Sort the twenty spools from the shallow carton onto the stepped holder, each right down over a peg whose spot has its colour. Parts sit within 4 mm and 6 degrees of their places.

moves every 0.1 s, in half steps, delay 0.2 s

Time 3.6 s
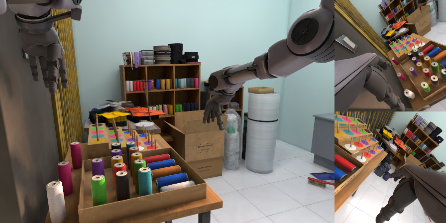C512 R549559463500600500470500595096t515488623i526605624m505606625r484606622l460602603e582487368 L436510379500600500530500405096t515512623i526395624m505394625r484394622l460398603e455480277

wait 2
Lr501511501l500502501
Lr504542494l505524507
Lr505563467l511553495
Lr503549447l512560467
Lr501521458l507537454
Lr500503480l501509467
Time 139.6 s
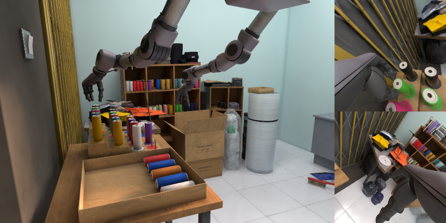C512 R527559588500600500446500584096t515488623i526605624m505606625r484606622l460602603e584487505 L413537520501600503587501451045t515484624i523424625m505424626r489460561l473462556e493487451

L561512422516522488500r500500503l500500502
L562518421516522488500
L561522422517522487500
L565524420517522487500
L565522420517522487500
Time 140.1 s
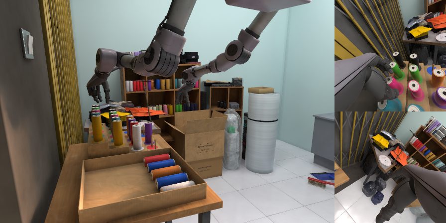C512 R527559588500600500446500584096t515488623i526605624m505606625r484606622l460602603e584487505 L428539503510598514578501437044t515483624i523424625m505423626r489460566l473462559e498496425

L564522422517522487500
L562522421515522486500
L560522421515522486500
L560522421517522487500
L563524419517520487500
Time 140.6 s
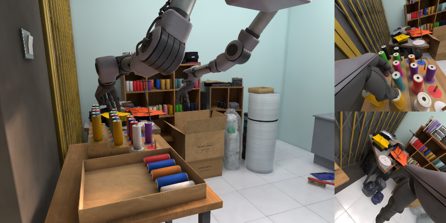C512 R527559588500600500446500584096t515488623i526605624m505606625r484606622l460602603e584487505 L448545480527593525562504421044t515483624i523424625m505423626r489460566l473462559e499489384

L559526426514516487500
L550528434510512490500
L533530455507506495500
L514528476
L504518493
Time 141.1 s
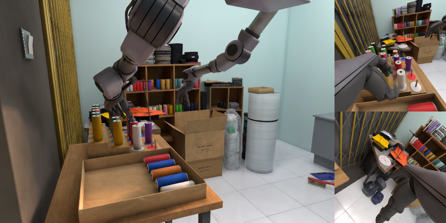C512 R527559588500600500446500584096t515488623i526605624m505606625r484606622l460602603e584487505 L463551463538587531551508414044t515483624i523424625m505423626r489460566l473462559e497477367

hold
L498500499498502499500
hold
L500500500500500500500
hold
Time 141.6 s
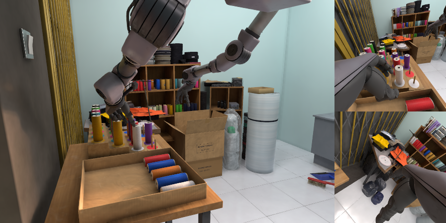C512 R527559588500600500446500584096t515488623i526605624m505606625r484606622l460602603e584487505 L464554461539587531550508414044t515483624i523424625m505423626r489460566l473462559e498477366

hold
B495498499
B490496499
B490496499
hold
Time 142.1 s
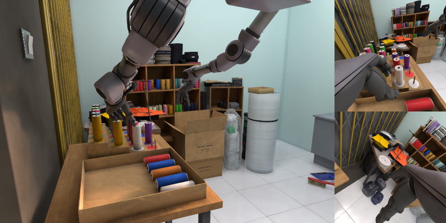C512 R529559587500600500446500584096t515488623i526605624m505606625r484606622l460602603e585487503 L466554461539587531550509414044t515483624i523424625m505423626r489460566l473462559e500477365

hold
hold
hold
hold
hold
